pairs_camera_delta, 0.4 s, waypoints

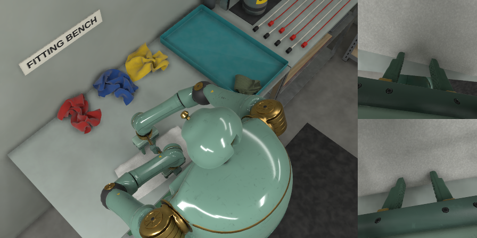R -138 131 1707, 6 55 83, -75 58 -33, 48. L -33 231 1647, -6 43 90, 75 -58 32, 48. Base. Camera 2330, 1 -49 -87

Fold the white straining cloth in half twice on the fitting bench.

R: position x=-1 y=+1 z=-2 rotation rx=+0.0 ry=-0.1 rz=+0.0 | L: position x=-1 y=+1 z=+0 | base forward=+0 left=+0 turn_left=+0.0
